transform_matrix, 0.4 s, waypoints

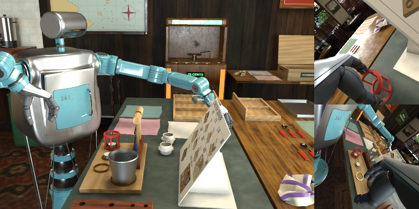R 377 -299 263, 0 0 -100, 17 99 0, 50, tips 16 14 125, 21 80 126, 4 79 125. L 680 425 96, 0 0 -100, -95 -30 0, 67, tips 15 -5 125, 21 -86 125, 4 -88 125. Base. Camera 1290 -779 601, -61 74 -28, 77 64 1
right matrix: -0.986 0.169 0.003 0.377 0.169 0.986 -0.004 -0.299 -0.004 -0.004 -1.000 0.263; gripper: 0.050; thumb: 0.016 0.014 0.125; index: 0.021 0.080 0.126; middle: 0.004 0.079 0.125
left matrix: 0.301 -0.953 0.004 0.680 -0.953 -0.301 -0.003 0.425 0.004 -0.003 -1.000 0.096; gripper: 0.067; thumb: 0.015 -0.005 0.125; index: 0.021 -0.086 0.125; middle: 0.004 -0.088 0.125
base: 0.000 0.000 0.000

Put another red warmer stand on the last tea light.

right matrix: -0.986 0.169 0.004 0.377 0.169 0.986 -0.004 -0.299 -0.004 -0.004 -1.000 0.263
left matrix: 0.021 -1.000 -0.003 0.589 -1.000 -0.021 0.003 0.377 -0.003 0.003 -1.000 0.219; gripper: 0.052; thumb: 0.015 -0.017 0.125; index: 0.021 -0.076 0.125; middle: 0.004 -0.085 0.125
